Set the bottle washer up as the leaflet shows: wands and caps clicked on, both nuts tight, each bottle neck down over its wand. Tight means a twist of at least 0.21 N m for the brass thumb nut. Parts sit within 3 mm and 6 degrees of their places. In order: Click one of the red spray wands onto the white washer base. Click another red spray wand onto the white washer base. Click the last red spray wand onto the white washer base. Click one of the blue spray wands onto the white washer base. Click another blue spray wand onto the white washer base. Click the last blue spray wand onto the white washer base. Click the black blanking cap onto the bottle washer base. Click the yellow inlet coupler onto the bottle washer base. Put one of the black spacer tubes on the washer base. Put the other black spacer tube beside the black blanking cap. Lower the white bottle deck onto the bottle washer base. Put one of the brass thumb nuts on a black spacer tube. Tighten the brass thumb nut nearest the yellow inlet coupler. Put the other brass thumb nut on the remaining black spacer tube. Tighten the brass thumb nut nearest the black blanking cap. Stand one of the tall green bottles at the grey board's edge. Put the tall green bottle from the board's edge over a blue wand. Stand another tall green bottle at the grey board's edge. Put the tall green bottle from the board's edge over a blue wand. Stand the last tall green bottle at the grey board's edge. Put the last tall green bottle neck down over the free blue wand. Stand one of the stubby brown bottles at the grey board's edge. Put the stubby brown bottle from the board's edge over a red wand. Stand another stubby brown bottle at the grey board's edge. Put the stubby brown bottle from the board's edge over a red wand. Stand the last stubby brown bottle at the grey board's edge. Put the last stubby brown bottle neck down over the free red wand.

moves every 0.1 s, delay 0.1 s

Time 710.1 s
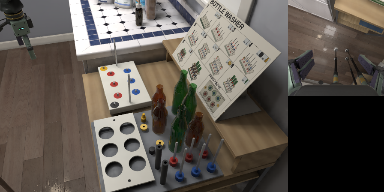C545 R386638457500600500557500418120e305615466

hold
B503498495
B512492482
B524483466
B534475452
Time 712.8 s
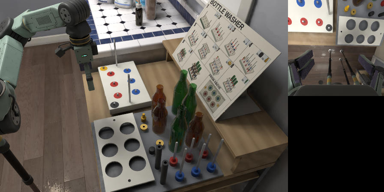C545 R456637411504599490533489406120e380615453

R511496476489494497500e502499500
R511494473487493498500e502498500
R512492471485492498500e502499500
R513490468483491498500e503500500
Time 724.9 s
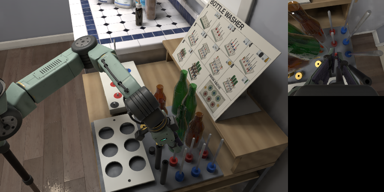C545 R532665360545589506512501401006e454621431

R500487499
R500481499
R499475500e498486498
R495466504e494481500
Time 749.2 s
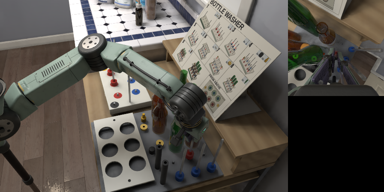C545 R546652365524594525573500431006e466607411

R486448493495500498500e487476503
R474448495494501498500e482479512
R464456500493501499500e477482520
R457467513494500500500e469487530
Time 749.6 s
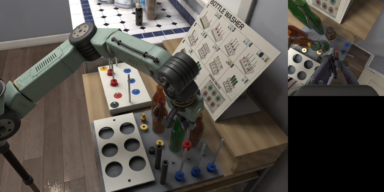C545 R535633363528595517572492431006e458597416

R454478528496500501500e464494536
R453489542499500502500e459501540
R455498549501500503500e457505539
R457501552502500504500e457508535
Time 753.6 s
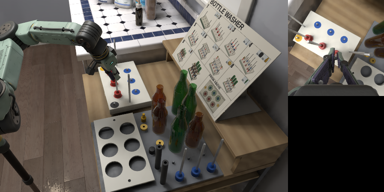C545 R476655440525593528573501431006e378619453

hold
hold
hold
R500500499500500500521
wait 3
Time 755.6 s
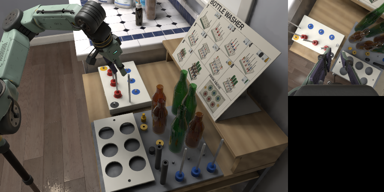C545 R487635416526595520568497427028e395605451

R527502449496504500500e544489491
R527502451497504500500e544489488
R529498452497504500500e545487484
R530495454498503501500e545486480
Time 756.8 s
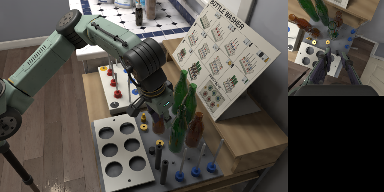C545 R522631356522596515561499421028e455592417

R524512461501502500500e528504464
R521518472501501500500e521508474
R515525487e513511488
R511529497e507513500
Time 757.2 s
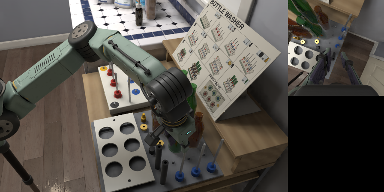C545 R531639343521596517560501420028e465595404

R509529503e504514506
R507527506e503513507
R506528506e503514507
R507527505e503514506
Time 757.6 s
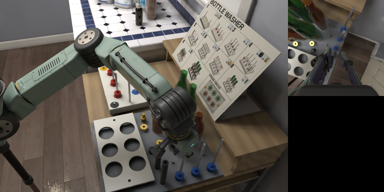C545 R535652345521596517560501420028e467602407

R506524504e503512504
R505517503e502509503
R502508502e500503502
hold
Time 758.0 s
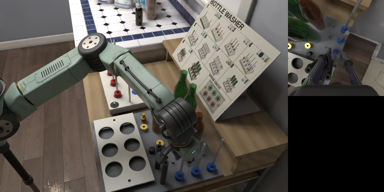C545 R537659347521596517560500420028e468605408

hold
hold
R501500501500501500472
hold
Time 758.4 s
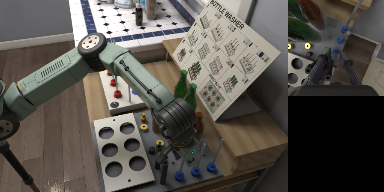C545 R537659347522596516560500420027e468605408

hold
hold
hold
R500500501
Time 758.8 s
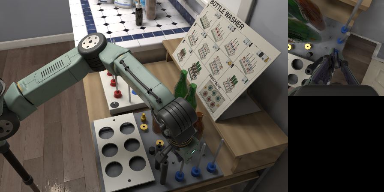C545 R537659347522596516559500420007e468605408

hold
hold
hold
R500494499
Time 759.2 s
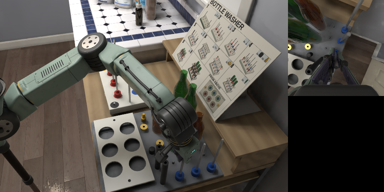C545 R537659347522596516559500420006e468605408

R501487498
R501480499
R500473502
R496460507499500500500e491482501
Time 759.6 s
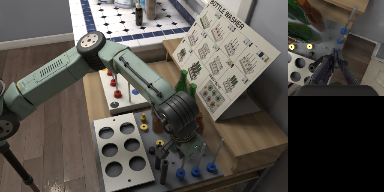C545 R537649347522596516559500419006e467602407

R493450514498500499500e485477506
R487445524497500499500e478477516
R481447535496500499500e472481526
R478454544496500499500e467487533
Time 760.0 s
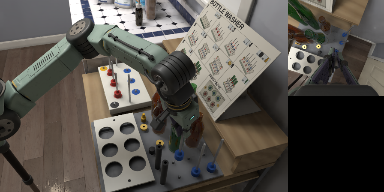C545 R532628357524596512559495420006e457593414

R476460548495501498500e464492535
R475467550495501499500e463497535
R474473551496501499500e463502533
R474481553497501499500e463507532
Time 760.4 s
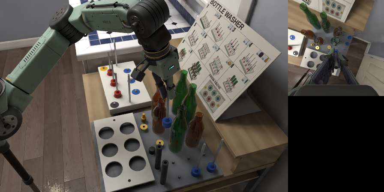C545 R520612379527596504558487419006e441591429

R474489556497501500500e463511531
R477498560e464514529
R481506563501500501500e466517526
R483509564e468517522
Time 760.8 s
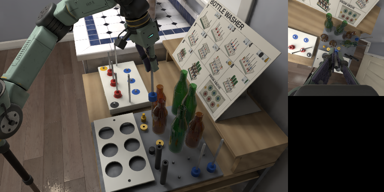C545 R510610404528596502557485419006e425597442

R483509564503500500500e468516519
R483509564503500500500e471515516
R484511563503499501500e469506511
R484515560503499502500e467501507
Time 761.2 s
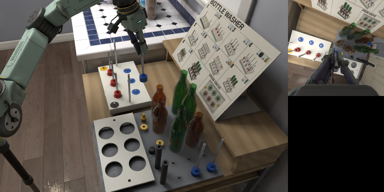C545 R501616435527596506557489419006e411603448

R482519559504499501500e469505507
R482525558504499501500e474515509
R483529558503499502500e478519509
R485530556503499502500e482518507
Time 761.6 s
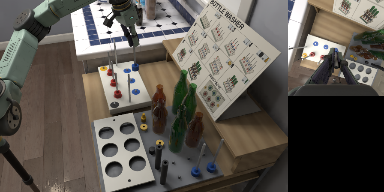C545 R493627461524597510558494419006e399608452

R486530553504499502500e484516505
R485529550504499502500
R486527544503499501500
R490525531502499501500
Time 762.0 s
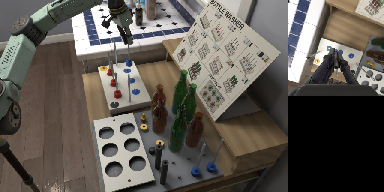C545 R487638480522597514559498419006e393616454

R494523516502499500500
R498518506e492506501
R499513502e496504501
hold
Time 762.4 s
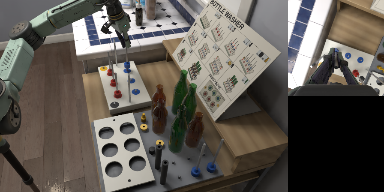C545 R485646485522596516560500420006e390620455

R500502500
R500500499
hold
R500500500
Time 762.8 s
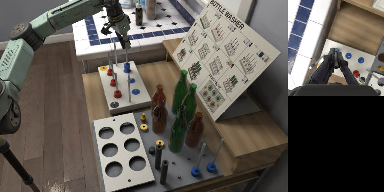C545 R485647485522596516560500420006e390620455

R499502500
R497503500501500499500
R497504500
R499505500500500499500
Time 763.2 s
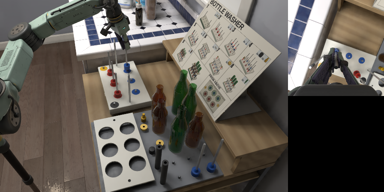C545 R484648485523596517560500420006e388622455

R500506500
R500506500
R499505500
R499505500
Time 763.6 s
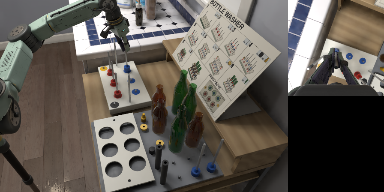C545 R484651485523596517560500420006e387623455

R499506500
R500506500
hold
hold
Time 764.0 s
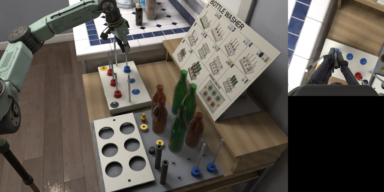C545 R484652485524596517560500420006e387624455

R500500500
hold
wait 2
R500500500
hold
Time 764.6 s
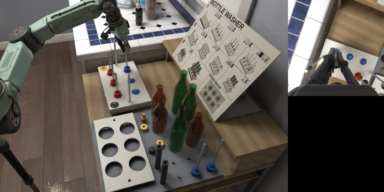C545 R485652485523596517560500420006e387624455

hold
hold
R499500500500500500521
hold
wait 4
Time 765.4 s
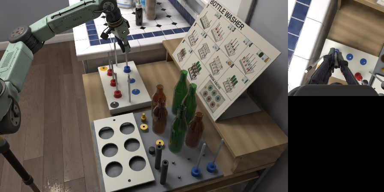C545 R485652485523596517560500420009e387624455

hold
hold
hold
hold
